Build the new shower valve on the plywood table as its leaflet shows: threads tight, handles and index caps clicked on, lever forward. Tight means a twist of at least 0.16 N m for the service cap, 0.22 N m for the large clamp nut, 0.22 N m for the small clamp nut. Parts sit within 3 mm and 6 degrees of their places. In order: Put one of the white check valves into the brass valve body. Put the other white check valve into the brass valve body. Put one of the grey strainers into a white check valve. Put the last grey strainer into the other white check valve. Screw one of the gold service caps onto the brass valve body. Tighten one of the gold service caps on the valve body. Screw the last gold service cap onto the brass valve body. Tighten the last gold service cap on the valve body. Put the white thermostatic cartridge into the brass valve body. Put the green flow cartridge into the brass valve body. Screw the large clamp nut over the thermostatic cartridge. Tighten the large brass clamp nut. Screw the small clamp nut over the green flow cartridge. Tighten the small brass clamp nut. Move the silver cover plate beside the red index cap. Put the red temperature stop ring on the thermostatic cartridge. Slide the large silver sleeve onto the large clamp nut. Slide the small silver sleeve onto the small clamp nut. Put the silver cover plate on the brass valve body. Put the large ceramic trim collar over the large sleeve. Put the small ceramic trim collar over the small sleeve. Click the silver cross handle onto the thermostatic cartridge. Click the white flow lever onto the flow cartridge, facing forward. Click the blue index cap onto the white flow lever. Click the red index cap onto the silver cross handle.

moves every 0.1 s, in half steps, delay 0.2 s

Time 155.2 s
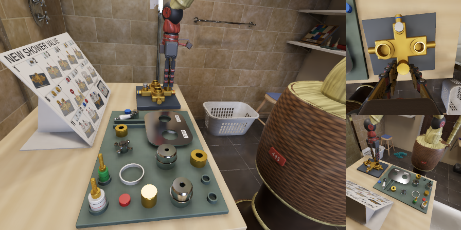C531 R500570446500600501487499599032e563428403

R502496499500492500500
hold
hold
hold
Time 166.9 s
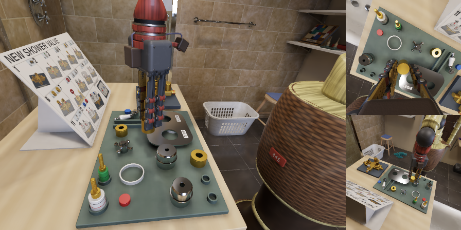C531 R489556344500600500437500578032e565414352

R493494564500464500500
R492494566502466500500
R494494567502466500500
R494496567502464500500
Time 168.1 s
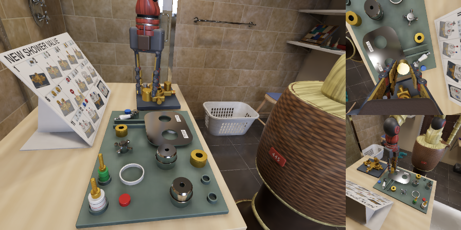C531 R483555389500600500400500505032e561417373

R495494563502464500500
R493494562502464500500
R495494563502466500500
R495494563500466500500
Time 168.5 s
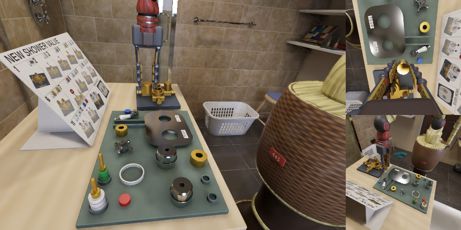C531 R481555403499600500403499478032e560420380

R493494564500464500500
R495496563502464500500
R493496562502464500500
R492496566501466502500
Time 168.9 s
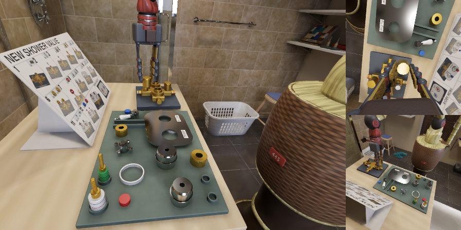C531 R479555415500600499410500456032e558422386

R491498570501472502500
R490506574502484500500
R488512573502494500500
R492520551
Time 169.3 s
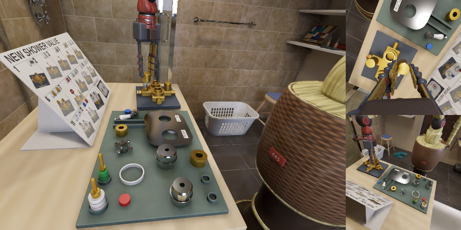C531 R477555432499600500425499434032e556428395

R496522526
R501514506
hold
hold
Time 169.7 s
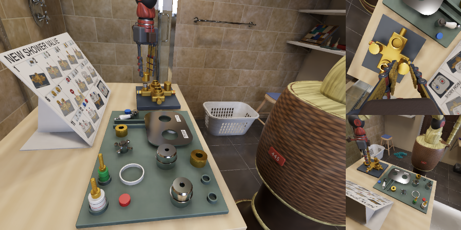C531 R475560442499600500426500433032e553433400

hold
hold
hold
hold
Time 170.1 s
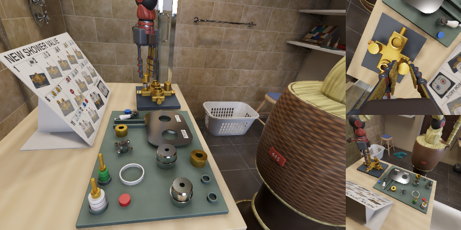C531 R475560442499600500426500433032e553433399

hold
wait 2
R503494495
hold
hold
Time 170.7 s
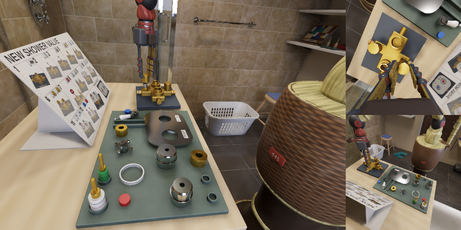C531 R475560442499600500426500433032e553433399

hold
R502496499
hold
R502498499
R500502500498500500500
R500508500499500498500
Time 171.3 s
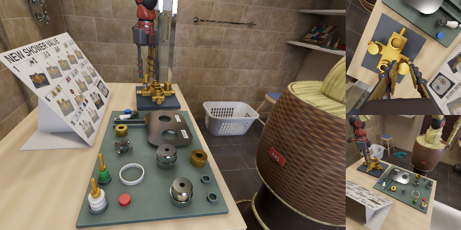C531 R475560441499600500426500433032e553433399

R500512502
R500514500
R502512499
R502508499
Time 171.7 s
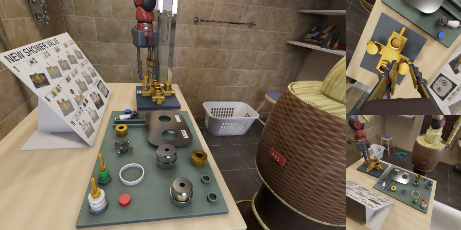C531 R474563442501600499426500433032e551436400

R502504499
R502500499
hold
hold
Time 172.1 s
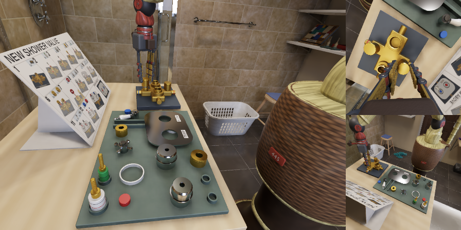C531 R474566442500600500426500433032e551437401

hold
hold
R502496499
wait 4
R502496499
R502498499
R502500499
R504500499
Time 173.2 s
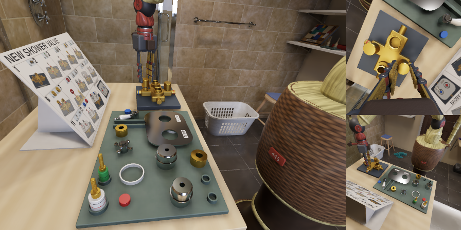C531 R474566442500600500426500433032e551437401

R504500499
R502500499
R502500499
R502500499
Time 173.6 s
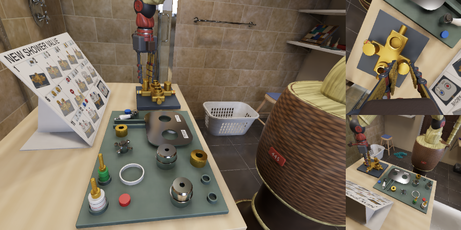C531 R475567442500600500426500433032e551437401

R502500499
hold
R502498499
R502500499
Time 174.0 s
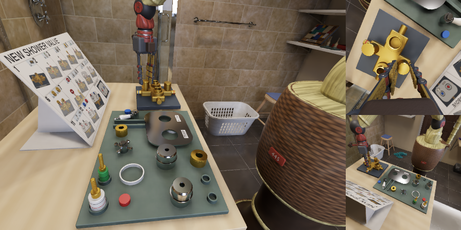C531 R475568442500600500426500433032e550438401

R502500499
R502500499
R502500499
hold
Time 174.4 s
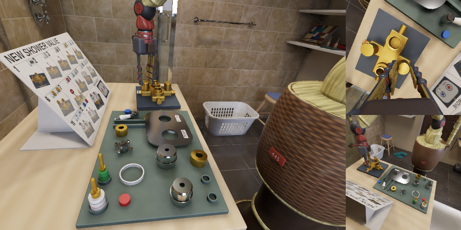C531 R475569442500600500426500433032e550438401

R502502499
R502504499
R502496499
hold
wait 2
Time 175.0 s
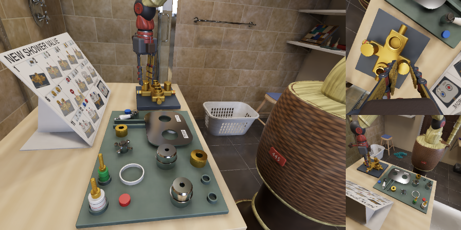C531 R475569442500600500426500433032e550438401

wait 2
R502496499500504500500
R502498499500518500500
R502498499500536500500
R502500499500556500500
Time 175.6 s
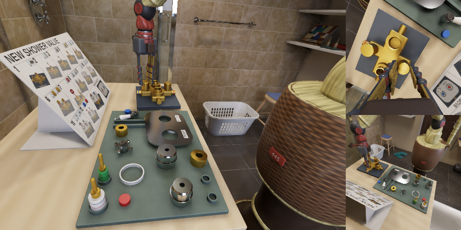C531 R475569442500600499424500435032e550438401

R502500499500568500500
R502500499500574500500
R502500499500574500500
R502500499500574500500
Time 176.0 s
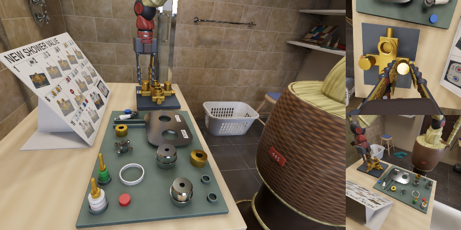C531 R475569442500600499404500473032e550438401

R502500499500574498500
R502498499500576498500
R502500499500576500500
R502498499500574500500
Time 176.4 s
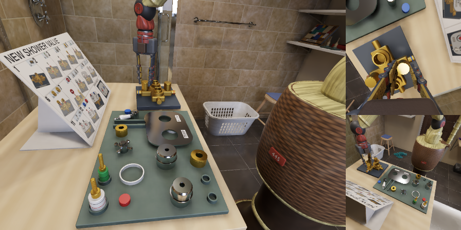C531 R475569442500600499404501528032e550439401

R502498499500574500500
R502500499500574500500
R502500499500576500500
R502498499500576498500
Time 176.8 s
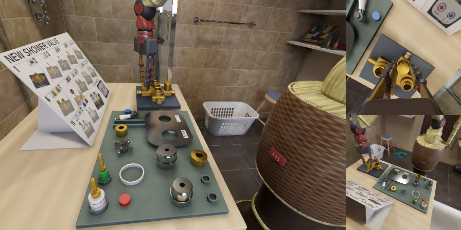C531 R475569442500600499433501574032e550438401

R502498499500574498500
R502500499500574500500
R502500499500574500500
R502498499500574500500
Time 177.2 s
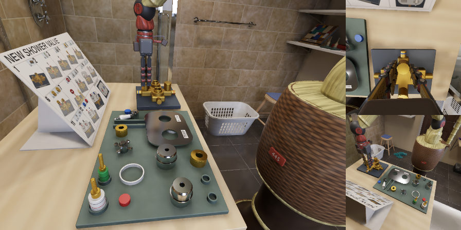C531 R475569442501600500483501599032e550439401

R502498499500574500500
R500500498502576500500
R500500498502576500500
R500498498500574500500
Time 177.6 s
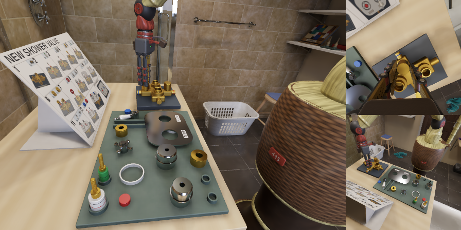C531 R475569441501600499544500590032e550439401

R502498499500574500500
R502498499502574500500
R500500498502574500500
R500498498500574500500
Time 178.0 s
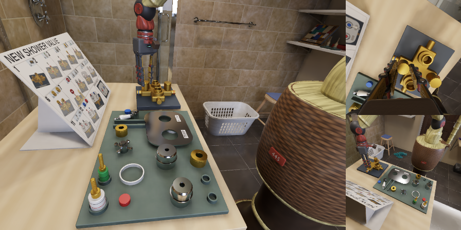C531 R475569441500600499585500553032e550439401

R500498498500574500500
R500500498500574500500
R500498498500574500500
R500498498500576500500
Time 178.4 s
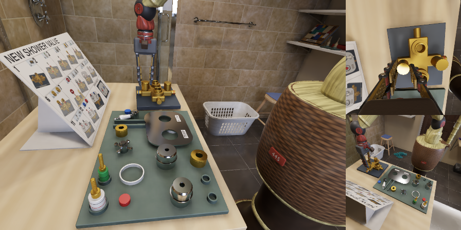C531 R475569441500600499600500500032e550439401

R500498498500576498500
R500498498500574498500
R500498498500574500500
R502498499500574500500
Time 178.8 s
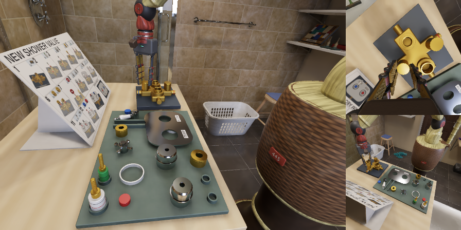C531 R475569441500600499584499447032e550439401

R502498499500574500500
R502500499500574500500
R502498499500574500500
R502498499500574500500
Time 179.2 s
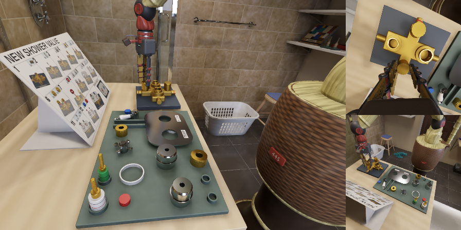C531 R475569441500600499543499410032e550439401

R502500499500570500500
R502500499500556500500
R502498499500538498500
R502498499500520498500
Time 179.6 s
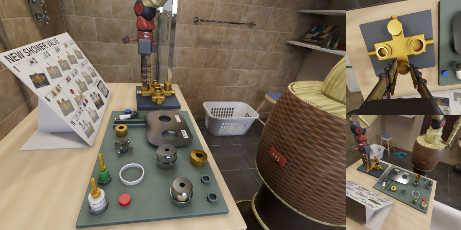C531 R475569441500600499499499400032e550438401

R502498499500506500500
hold
hold
R502498499500498500490
hold
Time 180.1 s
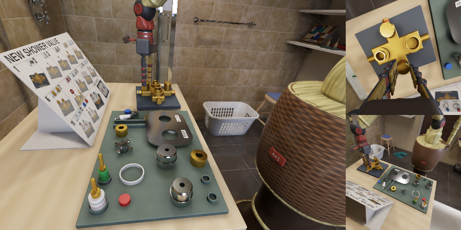C531 R475569441501600499486499401032e550439401

hold
hold
hold
hold
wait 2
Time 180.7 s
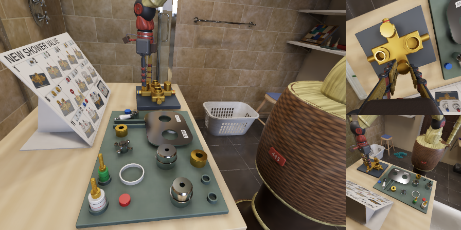C531 R475569441501600499486499401032e550439401

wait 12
R502496499500500500518
hold
hold
hold
hold
hold
hold
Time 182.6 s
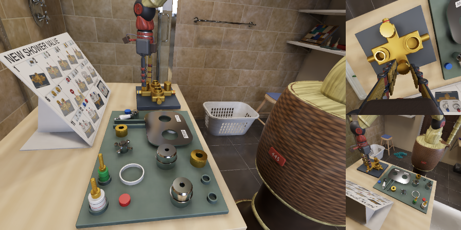C531 R475570442501600499486499401040e550439401

hold
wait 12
R502496499500492500500
R502496499500470500500
R502496499500448500500
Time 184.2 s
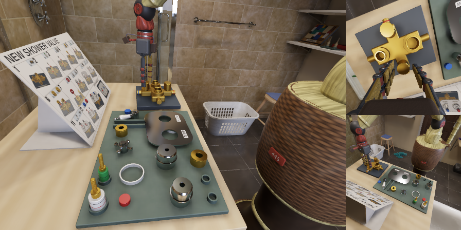C531 R475569442501600499486499401050e550439401

R502496499500438502500
R502496499500438502500
R502496499500438500500
R502496499500438500500
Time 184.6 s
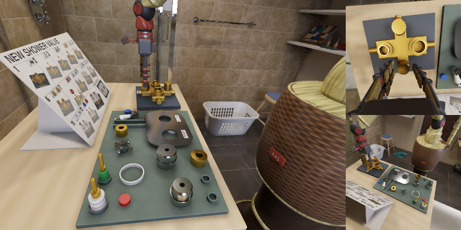C531 R474569441501600499525499403050e550439401

R502496499500440500500
R504496499500440500500
R504496499500438502500
R502496499500438502500
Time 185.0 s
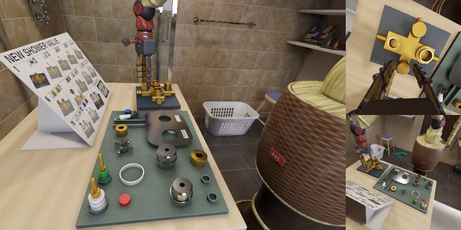C531 R474570441501600499561499421050e550439401

R502494499500438500500
R502496499500438500500
R502496499500438500500
R502496499500440500500
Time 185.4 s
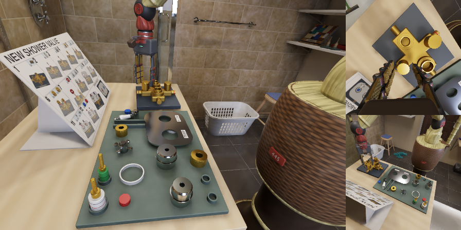C531 R475569441501600500593499462050e550438401

R502496499500440500500
R502496499500438502500
R502496499500438502500
R502496499500438500500
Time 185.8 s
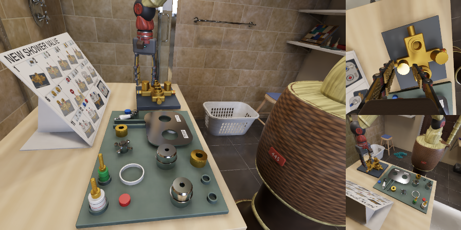C531 R475569441501600500600499507050e550438401

R503496497500438500500
R502496499500438500500
R502496499500440500500
R502496499500440500500
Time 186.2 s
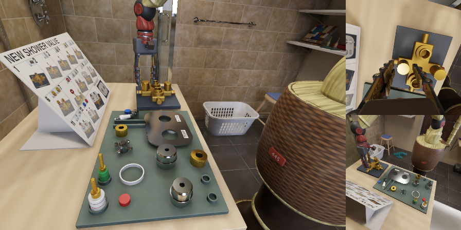C531 R475569441500600500588500547050e550438401

R502496499500438502500
R502496499500438502500
R502496499500438500500
R502496499500438500500
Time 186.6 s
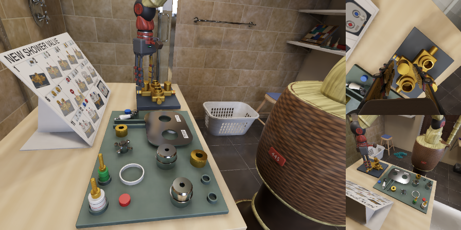C531 R475569441500600500558500581050e550438401

R502496499500446500500
R502496499500470500500
hold
hold
